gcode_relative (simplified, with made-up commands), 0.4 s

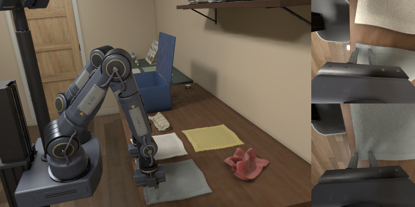R 353 -256 16, 0 0 -100, 100 -1 0, 30. L 357 -42 16, 0 0 -100, 100 0 0, 30. Base. Camera 231 -1137 711, 18 93 -33, 97 -21 -8

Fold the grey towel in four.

T1 G91 G1 X0.0 Y0.1 Z-1.2 A0.0 B0.0 C0.0 S24.2
T2 G91 G1 X0.0 Y0.1 Z-1.5 A0.1 B0.1 C0.0 S24.6
